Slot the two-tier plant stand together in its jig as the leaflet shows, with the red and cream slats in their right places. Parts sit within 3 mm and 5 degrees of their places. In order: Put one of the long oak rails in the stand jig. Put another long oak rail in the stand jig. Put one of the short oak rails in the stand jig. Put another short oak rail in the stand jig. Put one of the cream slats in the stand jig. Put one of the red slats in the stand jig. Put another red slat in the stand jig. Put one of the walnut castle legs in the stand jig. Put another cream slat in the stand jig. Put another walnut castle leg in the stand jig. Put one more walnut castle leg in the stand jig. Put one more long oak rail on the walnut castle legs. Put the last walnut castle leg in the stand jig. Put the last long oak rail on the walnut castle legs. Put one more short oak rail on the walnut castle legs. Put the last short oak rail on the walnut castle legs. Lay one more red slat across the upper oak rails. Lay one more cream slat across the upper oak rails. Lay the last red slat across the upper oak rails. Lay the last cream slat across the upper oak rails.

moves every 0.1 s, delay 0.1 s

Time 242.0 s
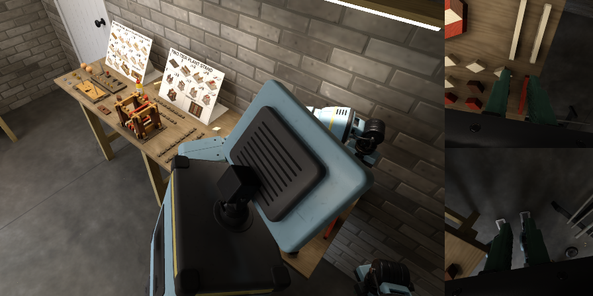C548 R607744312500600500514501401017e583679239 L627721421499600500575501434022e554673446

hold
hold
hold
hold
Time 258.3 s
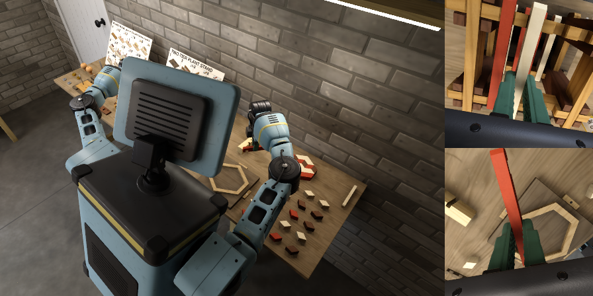C548 R534725454500600501515501401011e545671378 L390731538500600499425500566011e362679466

L501510500
L500509500
L500506500
hold
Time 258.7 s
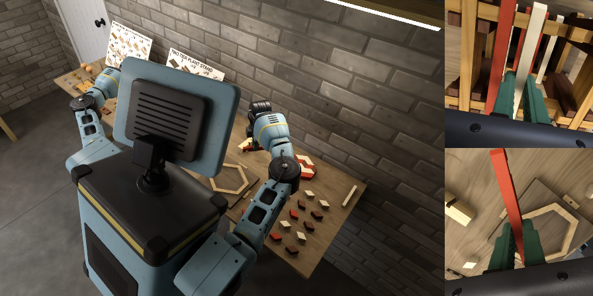C548 R534724454500600501515501401011e545671378 L390733538500600500425500566011e363680466

R500500501
hold
R500498501 L500506500500500500515
R500493502 L501504500500500500506
R500487502 L501502501
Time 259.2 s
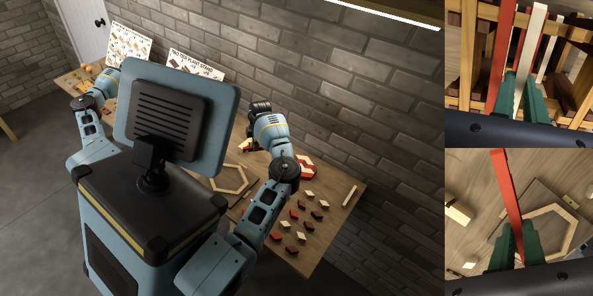C548 R534724454500600501515501401011e546671378 L390734538500600500425500566014e362680466

R500482501499500500500 L500497500
R500483500 L500496499
R500489501 L499488501
L501479501500503500500
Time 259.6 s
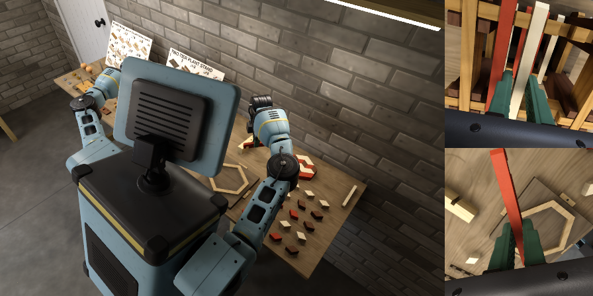C548 R534718455500600500515500401011e544668378 L390734538500600500425500566017e362680466

L513478496500511500500
L527483489500520500500
L540489484500526500500
L546495482500530500500
